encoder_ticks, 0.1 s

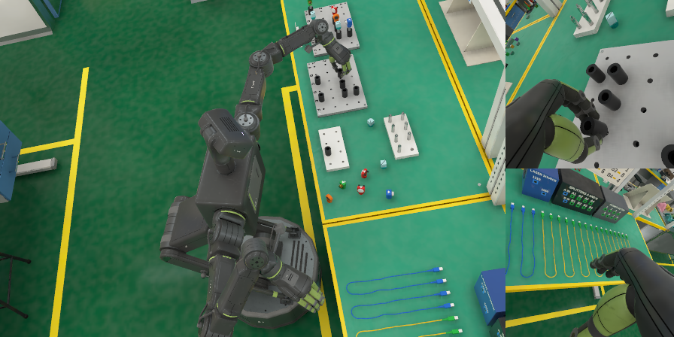R joints 142 81 -84 116 -88 115 -131, 317 -401 332, 0 0 -100, 94 -34 0, 96, tips 15 -12 123, 21 106 124, 4 106 125, -13 107 122, -28 104 102. L joints 82 92 -83 52 126 -78 -75, 343 674 60, 0 0 -100, -86 52 0, 16, tips 14 -32 124, 24 -64 125, 7 -64 125, -10 -43 56, -22 -42 51. Torso joints 279. Camera 519 -871 1750, -24 51 -83, 97 15 -19
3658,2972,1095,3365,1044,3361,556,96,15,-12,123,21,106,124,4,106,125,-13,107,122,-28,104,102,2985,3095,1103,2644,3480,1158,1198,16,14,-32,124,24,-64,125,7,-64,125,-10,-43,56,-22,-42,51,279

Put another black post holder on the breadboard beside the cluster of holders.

3658,2972,1095,3365,1044,3361,556,96,15,-12,123,21,106,124,4,106,125,-13,107,122,-28,104,102,2974,3096,1091,2644,3498,1172,1186,2,16,-52,117,22,-54,121,6,-55,122,-10,-43,56,-21,-41,52,279
